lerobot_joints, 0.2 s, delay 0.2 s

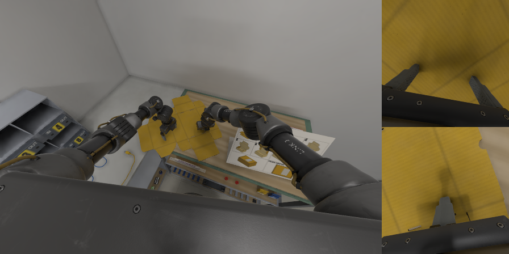R joints 68 -8 -123 40 -39 -5 127, 629 -16 27, 30 11 -95, 34 -94 0, 0. L joints 47 13 -46 47 -74 -49 -15, 566 209 24, 0 1 -100, 91 -41 0, 110. Torso joints 903. Base. Head 7 56. Camera 121 9 787, 55 7 -83, 12 -99 0
{"right_j1.pos": 67.6, "right_j2.pos": -7.6, "right_j3.pos": -122.8, "right_j4.pos": 40.3, "right_j5.pos": -38.7, "right_j6.pos": -5.1, "right_j7.pos": 126.5, "right_grip.pos": 0, "left_j1.pos": 46.8, "left_j2.pos": 13.4, "left_j3.pos": -46.4, "left_j4.pos": 46.5, "left_j5.pos": -74.2, "left_j6.pos": -49.1, "left_j7.pos": -15.4, "left_grip.pos": 100, "t1.pos": 902.9, "forward.pos": 0.0, "left.pos": 0.0, "turn_left.pos": 0.0, "pan.pos": 6.9, "tilt.pos": 56.0}

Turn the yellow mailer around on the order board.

{"right_j1.pos": 66.6, "right_j2.pos": -8.5, "right_j3.pos": -123.3, "right_j4.pos": 37.8, "right_j5.pos": -38.2, "right_j6.pos": -4.0, "right_j7.pos": 125.7, "right_grip.pos": 0, "left_j1.pos": 46.6, "left_j2.pos": 13.4, "left_j3.pos": -46.9, "left_j4.pos": 45.6, "left_j5.pos": -72.7, "left_j6.pos": -48.5, "left_j7.pos": -16.9, "left_grip.pos": 100, "t1.pos": 903.2, "forward.pos": 0.1, "left.pos": 0.0, "turn_left.pos": 0.0, "pan.pos": 6.8, "tilt.pos": 55.9}
